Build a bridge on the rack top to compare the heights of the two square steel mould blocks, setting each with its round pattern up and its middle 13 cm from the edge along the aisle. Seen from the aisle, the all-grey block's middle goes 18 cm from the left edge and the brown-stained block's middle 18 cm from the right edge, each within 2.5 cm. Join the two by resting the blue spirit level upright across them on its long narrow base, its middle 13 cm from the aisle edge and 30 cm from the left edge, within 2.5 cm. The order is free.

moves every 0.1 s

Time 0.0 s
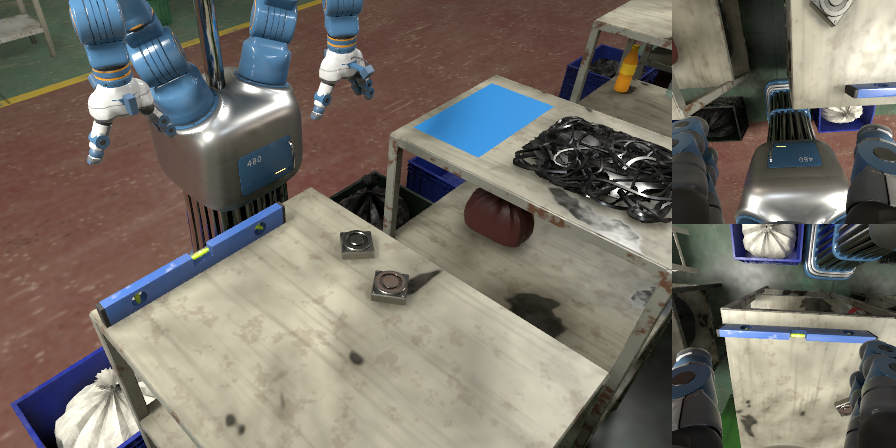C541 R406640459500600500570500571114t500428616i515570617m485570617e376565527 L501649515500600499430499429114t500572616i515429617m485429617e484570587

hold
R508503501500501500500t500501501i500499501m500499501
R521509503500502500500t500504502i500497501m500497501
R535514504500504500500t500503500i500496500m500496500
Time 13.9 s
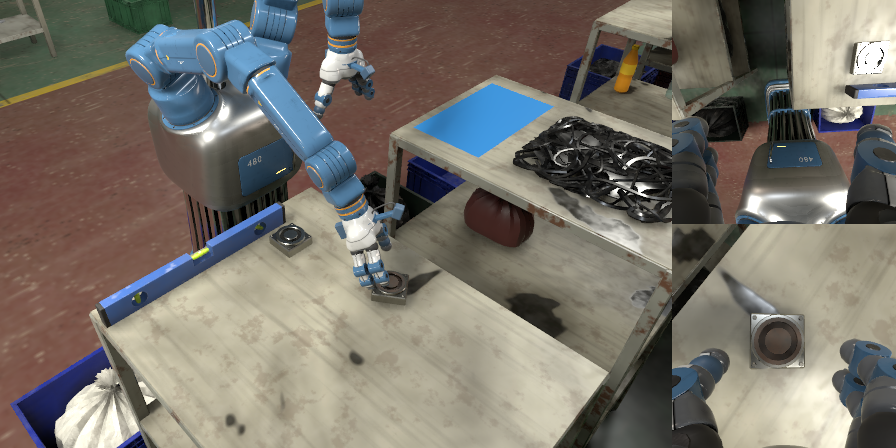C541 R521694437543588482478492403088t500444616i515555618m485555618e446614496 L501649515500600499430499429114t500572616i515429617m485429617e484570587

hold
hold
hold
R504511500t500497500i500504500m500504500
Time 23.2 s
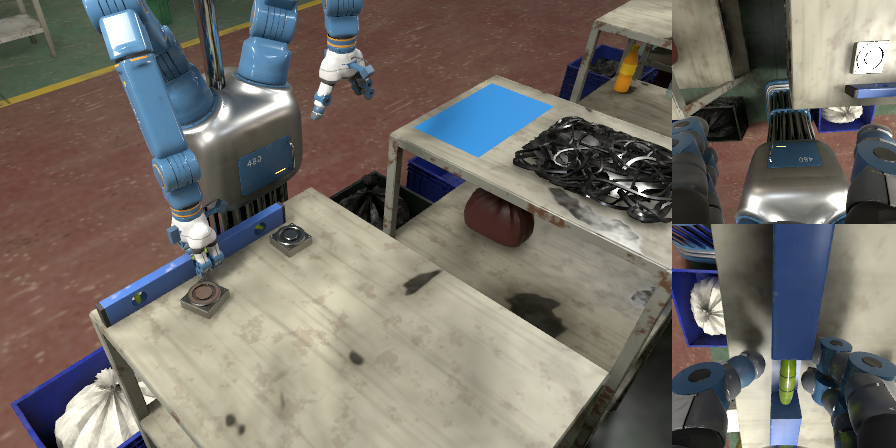C541 R428708452504600496571495430027t500475616i515524618m485525618e402589490 L501649515500600499430499429114t500572616i515429617m485429617e484570587

Rt500511500i500488500m500488500
Rt500504498i500496498m500496498
Rt500507496i500493496m500494496
Rt500512492i500489493m500490493
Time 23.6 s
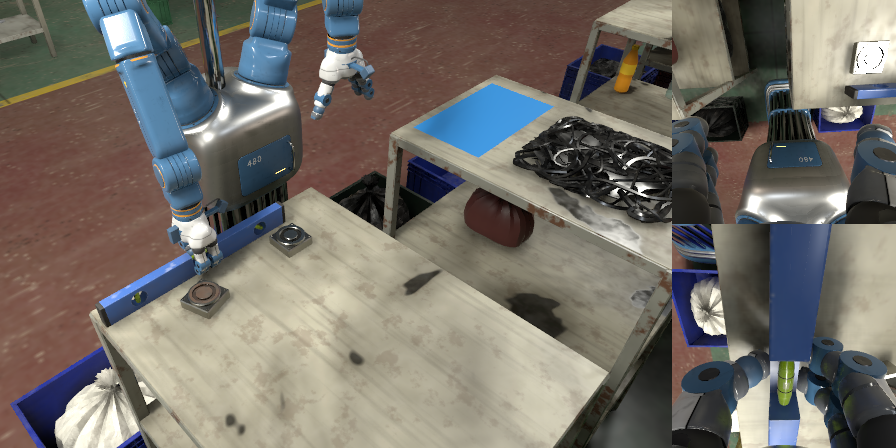C541 R428708452504600496571495430017t500480615i515520617m485520617e402589490 L501649515500600499430499429114t500572616i515429617m485429617e484570587

Rt500513492i500488493m500489494
Rt500514492i500487493m500488494
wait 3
R500498500
hold
R500498500
hold
hold
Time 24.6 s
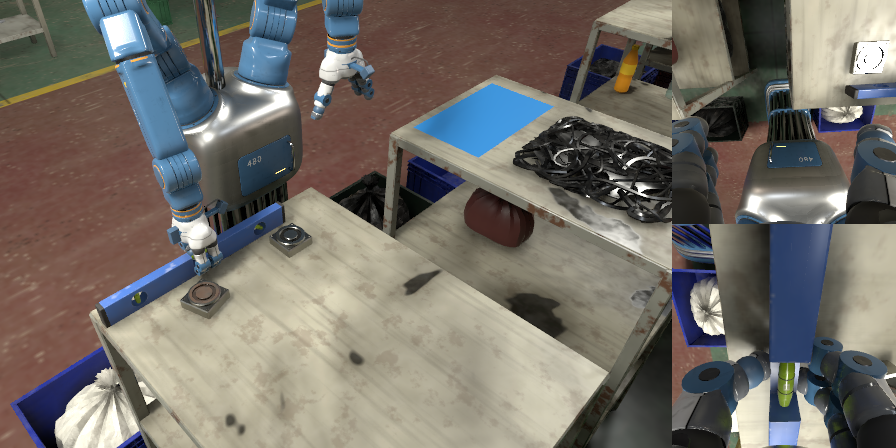C541 R428708452504600496571495430016t500480615i515519617m485519617e402589490 L501649515500600499430499429114t500572616i515429617m485429617e484570587

R500488501
R503478501
R510473500
R518473500
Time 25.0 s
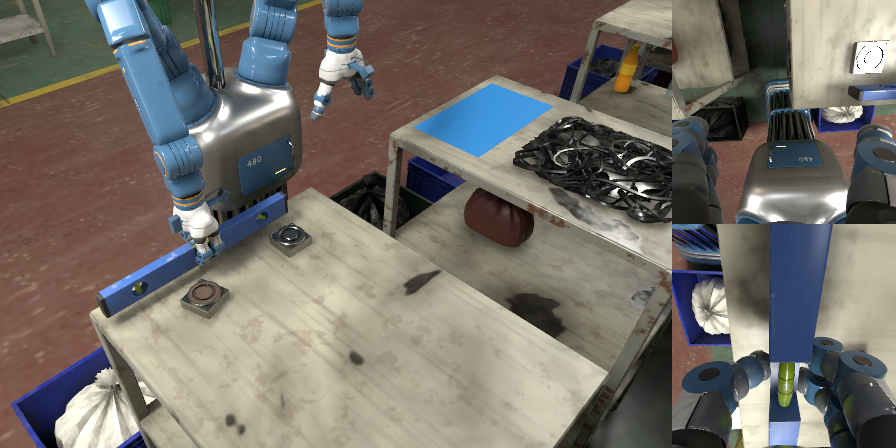C541 R431699452504600496571494430016t500480615i515519617m485519617e401585493 L501649515500600499430499429114t500572616i515429617m485429617e484570587

R527481498
R534490497
R536497497
R535500497
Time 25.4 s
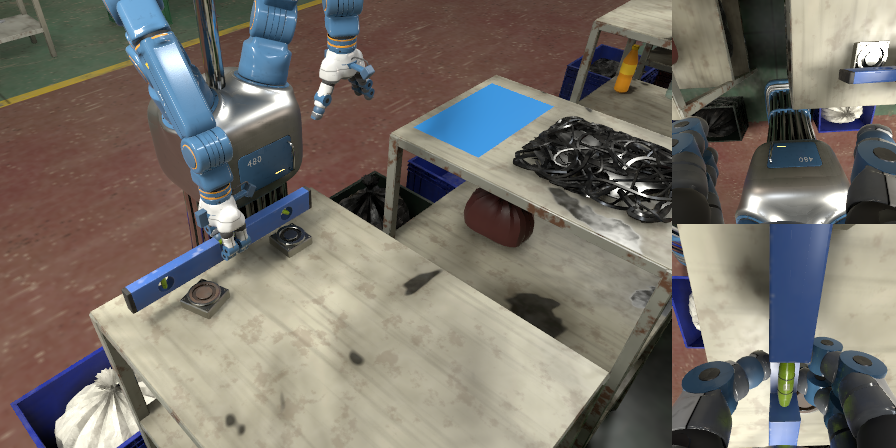C541 R446696450503600496571495430016t500480615i515519617m485519617e408586494 L501649515500600499430499429114t500572616i515429617m485429617e484570587

R530501498
R523501499
R512500500
hold
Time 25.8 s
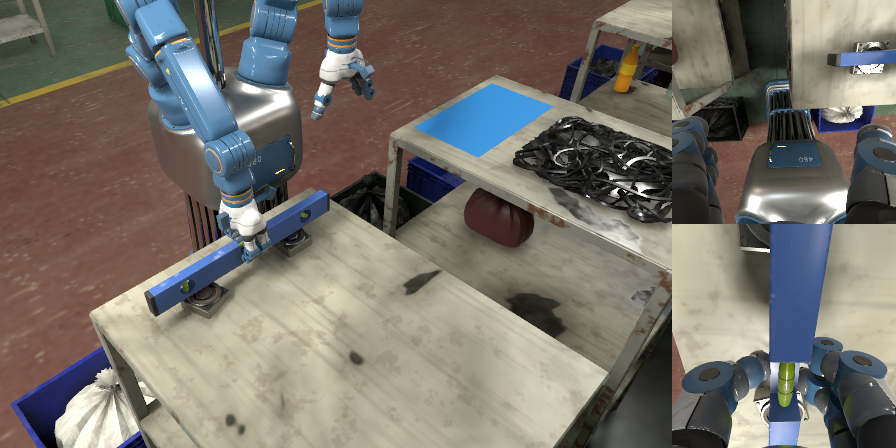C541 R454697450503600496571495430016t500480615i515519617m485519617e414589493 L501649515500600499430499429114t500572616i515429617m485429617e484570587

hold
hold
R500498500
R500499500
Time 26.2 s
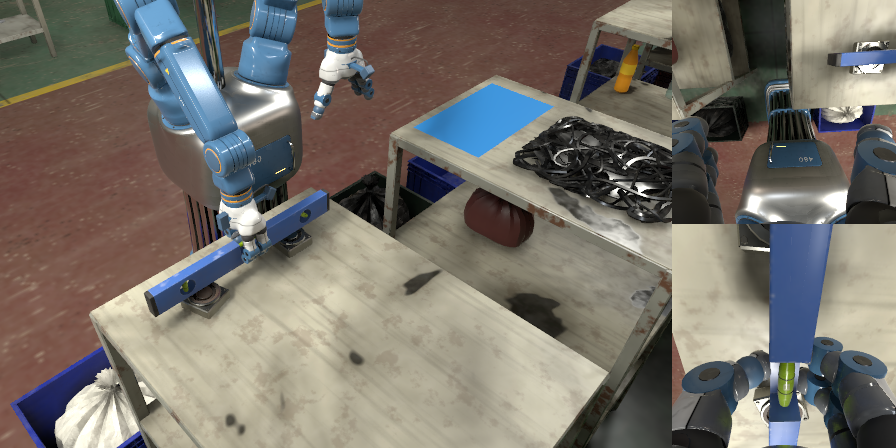C541 R454697450504600496571495430016t500480615i515519617m485519617e414589493 L501649515500600499430499429114t500572616i515429617m485429617e484570587

R499502501
R497506501
R497507501
R499506502t500510495i500491496m500491496
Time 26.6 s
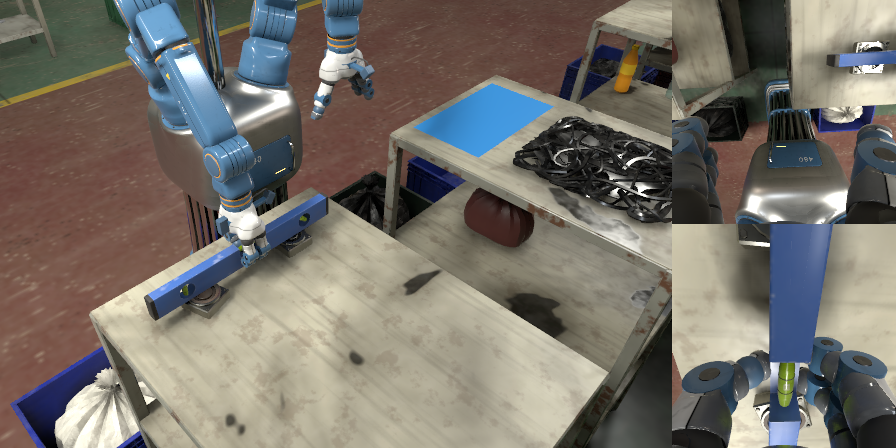C541 R453700450504600496571495430016t500480615i515519617m485519617e415590492 L501649515500600499430499429114t500572616i515429617m485429617e484570587

R500503501t500503499i500497499m500497499
R500501501t500499500i500501500m500501500
Rt500499500
Rt500498499i500502499m500502499
Rt500498499i500502499m500502499
